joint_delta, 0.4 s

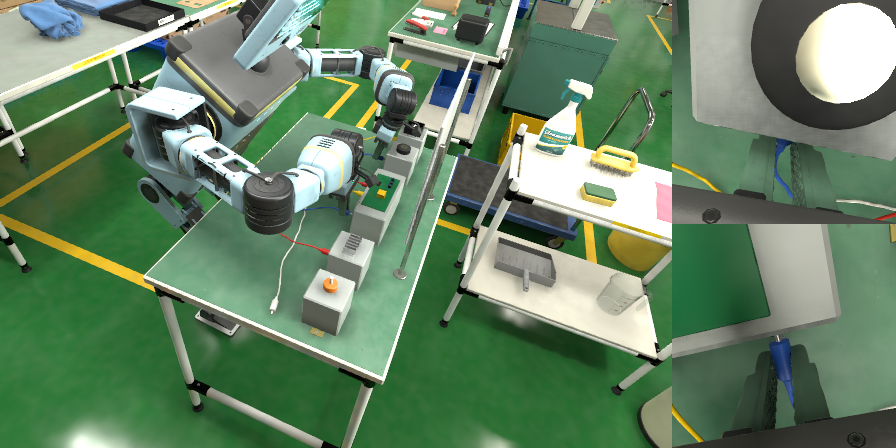R joints 127 27 -94 114 86 -86 87, 457 -73 57, 10 0 -99, 0 -100 0, 13. L joints 119 50 -85 110 98 -98 61, 455 240 59, -20 0 -98, 0 -100 0, 13. Torso joints 311. Base. Camera 688 -912 816, -21 70 -69, 92 37 10

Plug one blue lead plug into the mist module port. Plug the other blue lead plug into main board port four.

R498499501482500500484488 L499493501477497497484487
